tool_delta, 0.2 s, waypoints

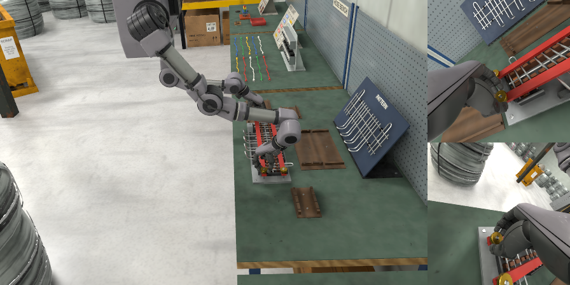R 144 891 1218, 1 100 0, -79 1 62, 27, tips 15 26 124, 22 68 125, 5 68 126, -11 40 66, -27 38 60. L 157 889 1682, 0 100 -1, -100 0 -4, 28, tips 15 -25 125, 22 -68 125, 5 -68 125, -11 -40 66, -27 -37 59. Base. Camera 955, -4 52 85, 100 7 0

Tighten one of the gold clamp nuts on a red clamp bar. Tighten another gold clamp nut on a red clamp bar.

R500501500499500500495t500504500i500497500m500500499r500500500l500500500 L500501502500499500492t500498500i500505500m500505500r500500500l500500499 B500500500
